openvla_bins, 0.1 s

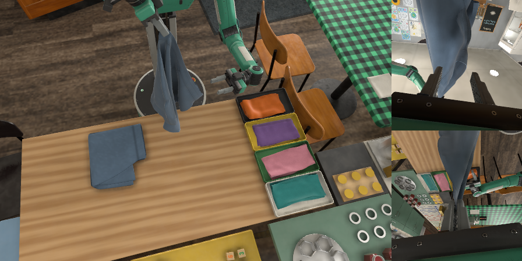R -96 -301 803, 43 42 80, -21 -82 54, 3. L 90 -191 1151, -87 30 -39, 45 82 -36, 52. Base. Camera 1293, 3 -41 -91

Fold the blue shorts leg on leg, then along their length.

128 129 128 128 128 128 2 128 129 128 128 128 128 120 128 128 128
